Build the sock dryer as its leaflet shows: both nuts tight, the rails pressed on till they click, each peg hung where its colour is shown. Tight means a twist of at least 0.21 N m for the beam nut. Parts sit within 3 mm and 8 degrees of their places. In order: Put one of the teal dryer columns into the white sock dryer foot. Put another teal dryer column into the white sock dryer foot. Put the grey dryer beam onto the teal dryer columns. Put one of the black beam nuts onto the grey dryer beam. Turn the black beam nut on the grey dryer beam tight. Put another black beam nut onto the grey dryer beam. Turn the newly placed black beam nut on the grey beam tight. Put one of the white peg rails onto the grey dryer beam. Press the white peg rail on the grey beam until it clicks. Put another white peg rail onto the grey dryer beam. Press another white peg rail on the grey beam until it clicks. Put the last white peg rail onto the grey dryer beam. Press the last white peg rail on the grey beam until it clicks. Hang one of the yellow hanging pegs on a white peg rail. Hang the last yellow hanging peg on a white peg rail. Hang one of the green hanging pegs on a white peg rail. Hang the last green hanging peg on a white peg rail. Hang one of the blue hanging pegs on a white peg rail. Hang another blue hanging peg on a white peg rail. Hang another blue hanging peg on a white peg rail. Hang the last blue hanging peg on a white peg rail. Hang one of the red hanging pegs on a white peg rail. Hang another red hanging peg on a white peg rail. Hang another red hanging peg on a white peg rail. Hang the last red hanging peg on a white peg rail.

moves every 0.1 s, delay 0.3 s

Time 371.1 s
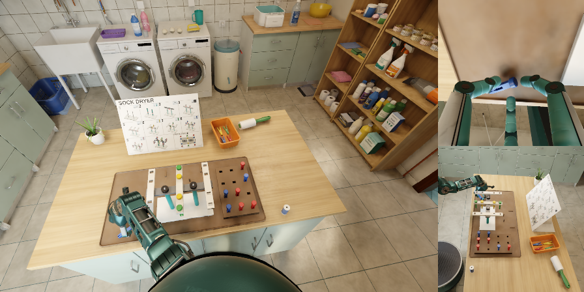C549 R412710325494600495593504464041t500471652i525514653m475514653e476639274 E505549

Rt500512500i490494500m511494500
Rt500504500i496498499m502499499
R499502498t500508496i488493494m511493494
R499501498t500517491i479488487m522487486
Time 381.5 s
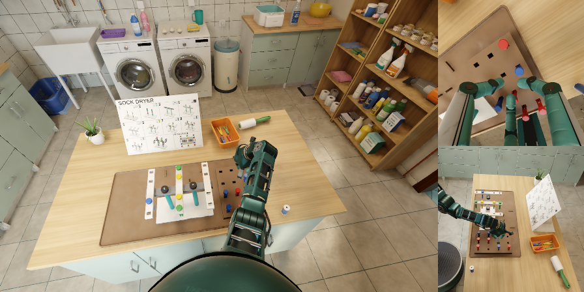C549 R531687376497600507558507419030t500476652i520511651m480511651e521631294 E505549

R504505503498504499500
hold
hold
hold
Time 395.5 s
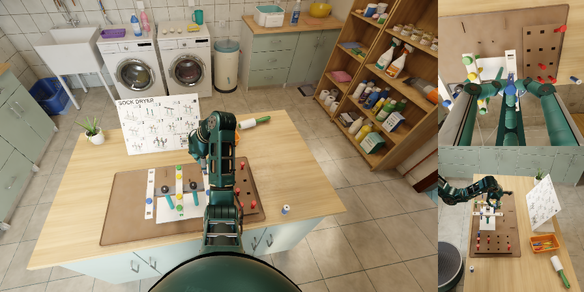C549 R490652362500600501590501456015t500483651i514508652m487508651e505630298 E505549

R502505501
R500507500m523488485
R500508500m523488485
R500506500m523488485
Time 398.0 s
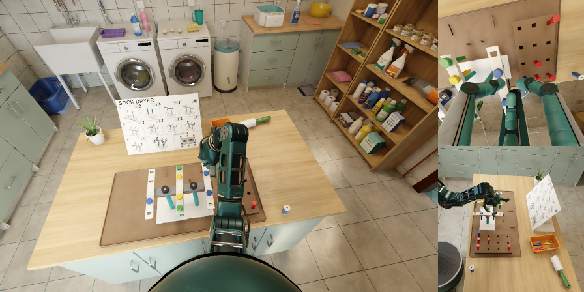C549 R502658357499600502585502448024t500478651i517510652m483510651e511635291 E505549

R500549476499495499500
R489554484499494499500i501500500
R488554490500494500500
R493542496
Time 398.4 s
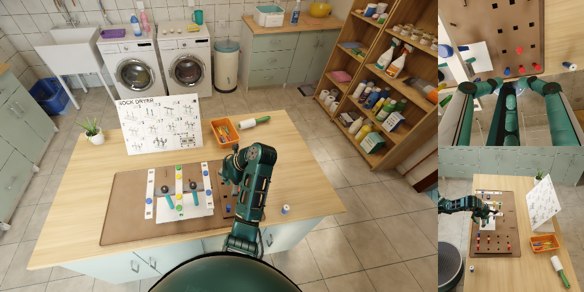C549 R518668344499600501586501449032t500475652i521512652m479512652e515641279 E505549

R498527499
R501512501
R500504500500499500500
hold
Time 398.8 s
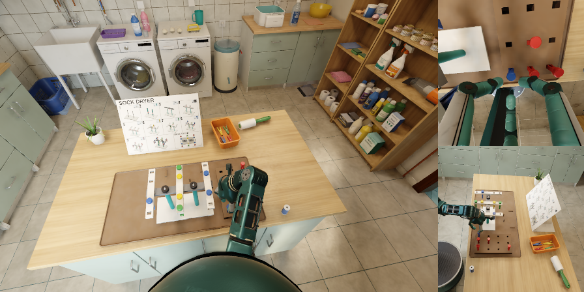C549 R514690339499600500589501455033t500475653i521512652m479512652e512646269 E505549

hold
R500506501
R500513501
R500516502
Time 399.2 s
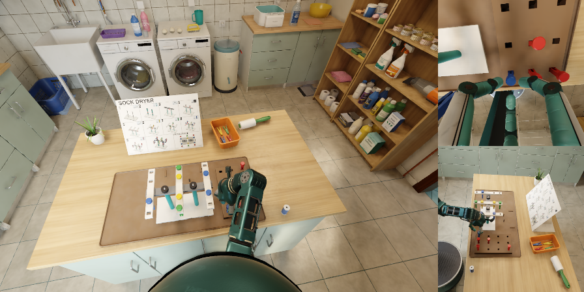C549 R514692339499600500590501456033t500475653i521512652m479512652e512646269 E505549

R499515502t500503500i498499500m502499500
R499509502t500506500i493496500m507496500
R500504501i496498500m504498500
Rt500506500i496497500m504498500
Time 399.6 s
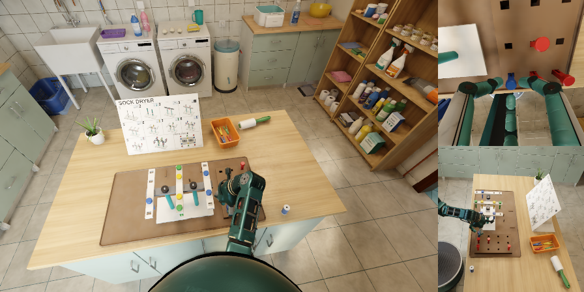C549 R514697340499600500590501456033t500475653i521512652m479512652e512646269 E505549

R500499500t500503500m502499500
R500492500t500506497i491495496m509495496
R501482500t500514493i482490490m518490490
R500469501500502500500t500519489i476486484m524486484
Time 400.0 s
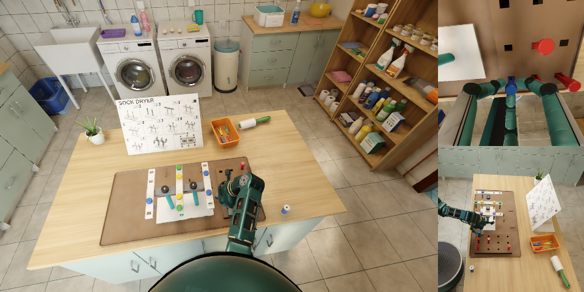C549 R514699340499600500590501456021t500482653i517510653m484510652e512646269 E505549

R499458501500504500500t500517491i478487486m522487486
R496449503500505500500
R492444507500505500500i478487486m522487486
R485442513499504500500
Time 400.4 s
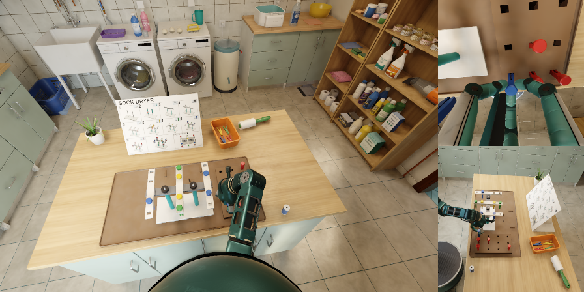C549 R514690340500600501589501454016t500485651i514508652m486508652e512645270 E505549

R478442517499504500500
R470446520
R463453520
R454462517
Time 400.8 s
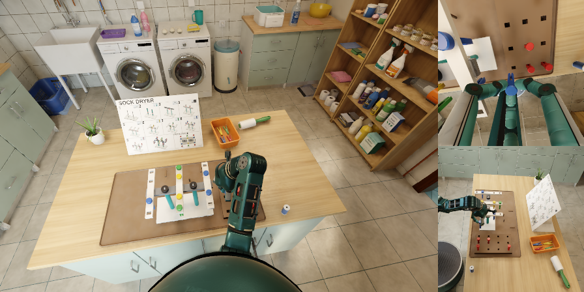C549 R510666344500600501586501448016t500485651i514508652m486508652e512641281 E505549

R446469512
R439477507
R436483504
R435488502
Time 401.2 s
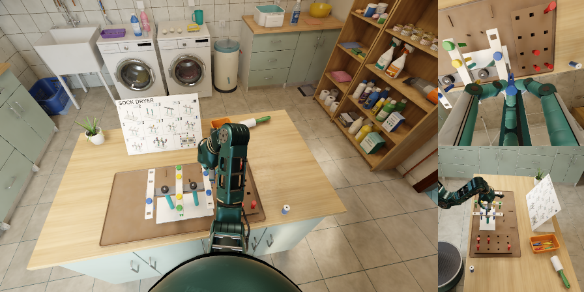C549 R493648352500600500585500447016t500485651i514508652m486508652e504633294 E505549

R436492502t500514493
R437500501500499500500
R439508500501498500500
R447519499501496501500
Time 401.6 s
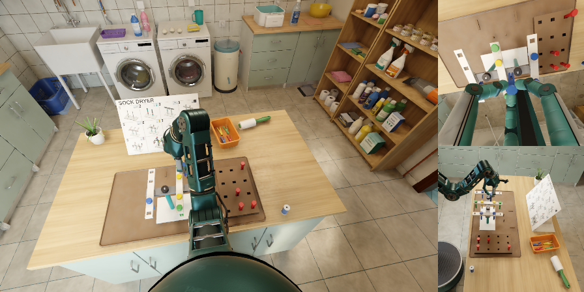C549 R466641353500600500585500447015t500485651i515508652m486508652e490629298 E505549

R457524499501495501500
R472523500500494501500
R485517501501494501500
R495509502501496501500
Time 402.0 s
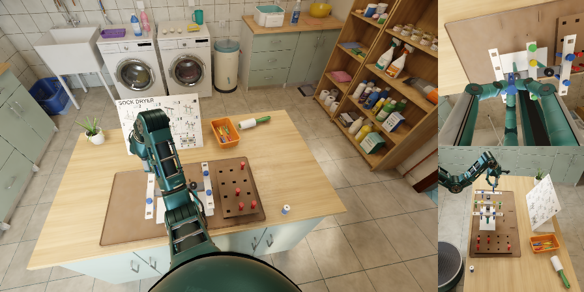C549 R444644354500600500586500450015t500485651i515508652m486508652e481627297 E505549

hold
R501500500
hold
hold
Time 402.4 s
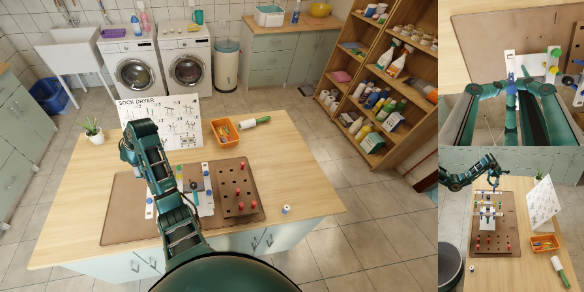C549 R436652354500600500590500456015t500485651i515508652m486508652e478627295 E505549

hold
R500501501499501499500
R500502502498502498500
R500507503499502498500
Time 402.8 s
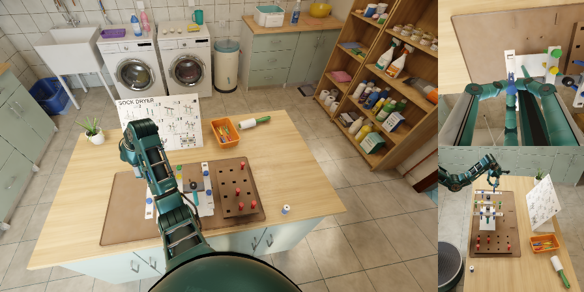C549 R436652354500600501590501456015t500485651i515508652m486508652e478627295 E505549

R500511502
R500509500
hold
R500500500t500513493i478488486m522489486
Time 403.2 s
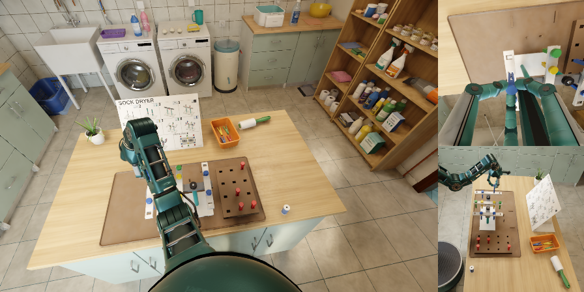C549 R436653355502600499589498454015t500485651i515508652m486508652e477627296 E505549

hold
hold
R499497500i477488485m522488485
R499494501i477488485m523488485
R499492501i477488485m523488485
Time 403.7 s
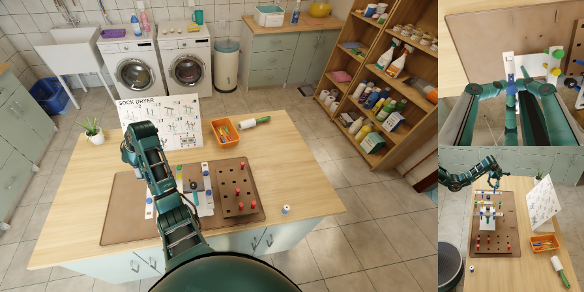C549 R436655355502600499589498454016t500485651i515508652m486508652e477627295 E505549

R500493500i477488485m523488485
R500495500i477488485m523488485
Ri477488485m523488485
Ri477488485m523488485
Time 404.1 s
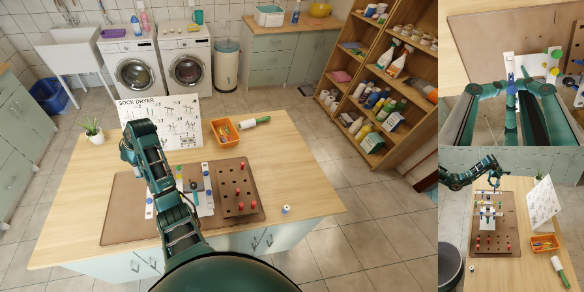C549 R436653355502600499589498454015t500485651i515508652m486508651e477626296 E505549

Ri477488485m523489485
Ri477488485m523489485
R501501499500498500500i477488485m523489485
R501502498500496500500i477488485m523489485
R500502499i477488485m523489485
R500503500i477488484m523489485
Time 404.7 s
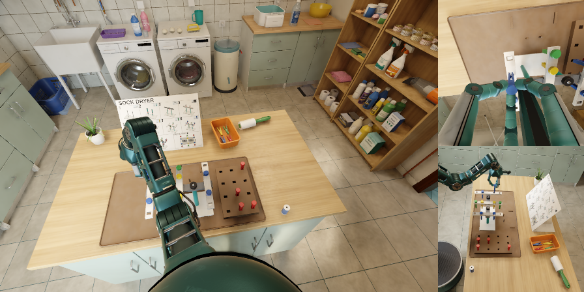C549 R436652355502600499589498455015t500485651i515508652m486508651e477626296 E505549

R500505500i476488484m523489485
R501507500i477488485m523489485
Ri476488485m524489485
R500501500i476488485m524489485
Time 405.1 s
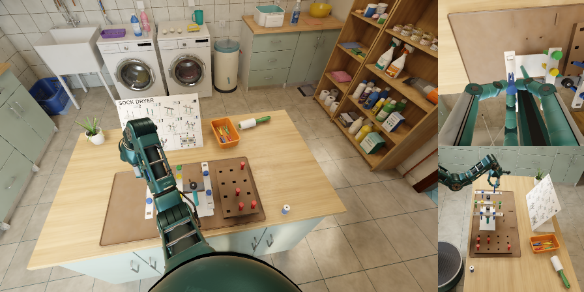C549 R436653355502600499591498458015t500485651i515508652m486508651e477626296 E505549

Ri476488485m524489485
Ri476488485m524489485
Ri476488485m524489485
R501497500i476488485m524489485
R501494500i476488485m524489485
R501492500i476488485m524489485
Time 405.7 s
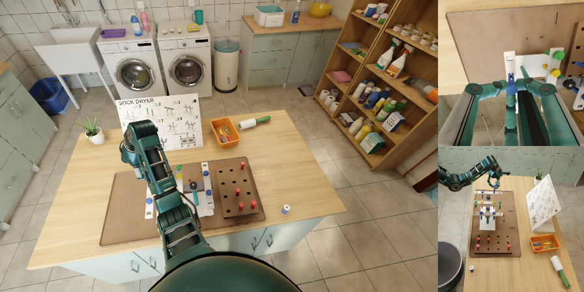C549 R436655354502600499590498457015t500485651i515508652m486508651e477627295 E505549

R501492499500499500500i476488485m524489485
Rt500513494i476488485m524489485
R500498500i476488485m524489485
Ri476488485m524489485
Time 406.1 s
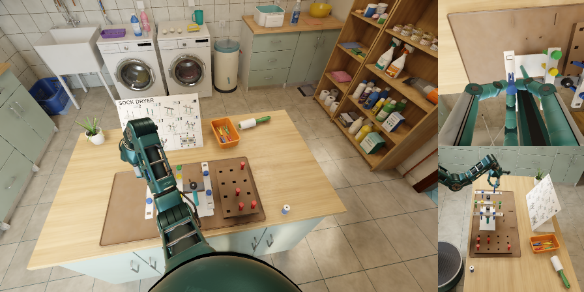C549 R436653354502600499591498458015t500485651i515508652m486508651e477626296 E505549

Ri477488485m524489485
Rt500512494i477489486m523490486
R500501500i477489486m523490486
R499502500500500501500i478489486m523490486
R499504500i478489486m522490486
R500506500i478489486m522490486
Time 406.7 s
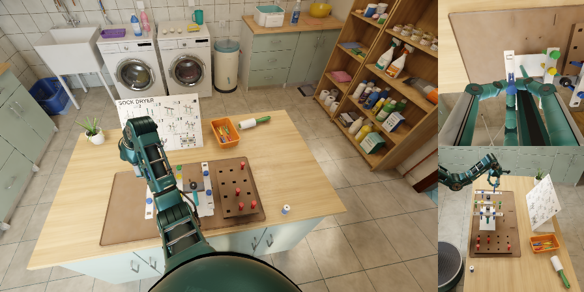C549 R436652354502600499591498458016t500485651i515508652m486508652e477626296 E505549

R500508500i478489486m522490486
R500509500i478489486m522490486
R499506500i478489486m523490486
Ri478489486m523490486
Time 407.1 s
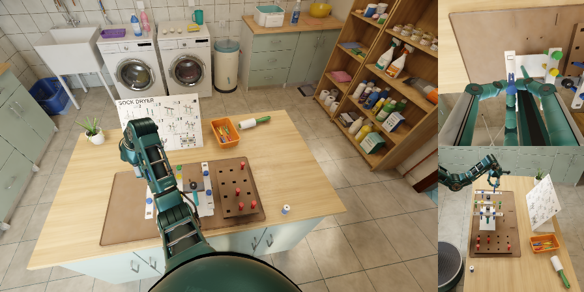C549 R436653354501600499591499458016t500485651i515508652m486508651e478627296 E505549

Ri478489486m523490486
Ri478489486m523490486
R500500500i478489486m523490486
R501505500i478489486m523490486
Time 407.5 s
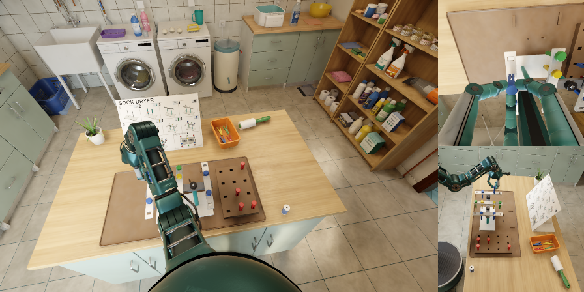C549 R436656354501600499591499458016t500485651i515508652m486508652e478627295 E505549

R501512500t500511494i478489486m523490486
R500522499i478489486m523490486
R499528499i477489486m523490486
R500524499501500500500t500512494i477489485m523490485
R500516500t500509496i482491490m518492490
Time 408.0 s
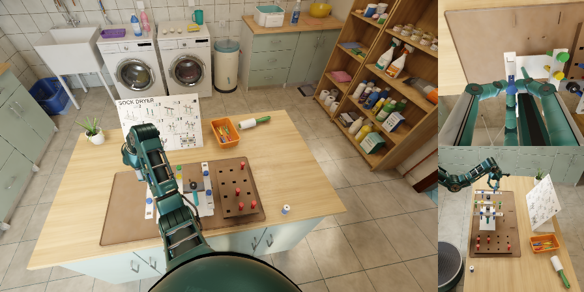C549 R436659354501600499591499458016t500485651i515508652m486508651e478628294 E505549

R500508500t500503499i493497497m507497497
R500502500t500499500i501500500m499500500
R500495500t500499500
R501489501t500498500i501501500m499501500
